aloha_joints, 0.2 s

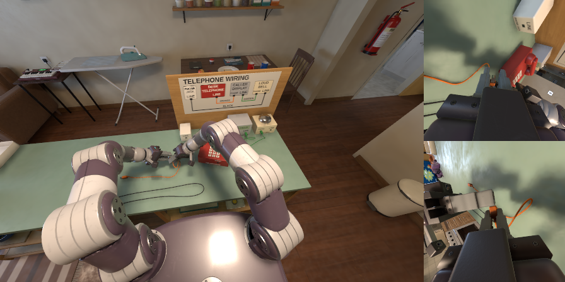R joints -22 44 33 68 76 47 -61, 476 151 97, -4 74 -67, 35 -61 -71, 14. L joints 19 15 72 57 67 49 -41, 508 177 99, 35 -61 -71, 35 -61 71, 22. Torso joints 709. Base. Camera 20 -9 781, 64 -9 -77, -14 -99 0
[0.323, 0.265, 1.259, 0.994, 1.163, 0.854, -0.712, 0.23, -0.389, 0.764, 0.578, 1.187, 1.321, 0.812, -1.058, 0.15, 0.709, 0.000, 0.000, 0.000]

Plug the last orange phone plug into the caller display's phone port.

[0.338, 0.260, 1.248, 0.999, 1.145, 0.867, -0.704, 0.23, -0.407, 0.762, 0.548, 1.213, 1.244, 0.800, -0.950, 0.00, 0.709, 0.000, 0.000, 0.000]
